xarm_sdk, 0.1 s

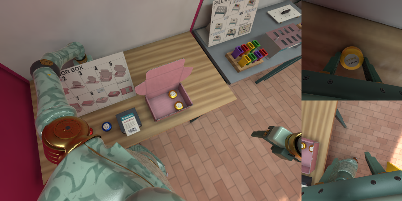R 462 -258 1141, 21 0 -98, 0 -100 0, 66. L 330 695 820, 0 -1 -100, 89 -45 0, 55. Base. Camera 162 53 1636, 30 20 -93, 62 -78 3
right.set_servo_cartesian([462.2, -258.0, 1141.1, -180.0, -12.1, 0.2])
right.set_gripper_position(508)
left.set_servo_cartesian([329.7, 695.1, 819.9, -179.9, 0.4, 63.1])
left.set_gripper_position(426)
base.move(0.0, 0.0, 0.0)

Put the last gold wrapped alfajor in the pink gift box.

right.set_servo_cartesian([462.4, -258.0, 1141.1, -180.0, -12.1, 0.2])
left.set_servo_cartesian([330.1, 695.2, 833.4, -179.9, 0.4, 63.0])
left.set_gripper_position(398)
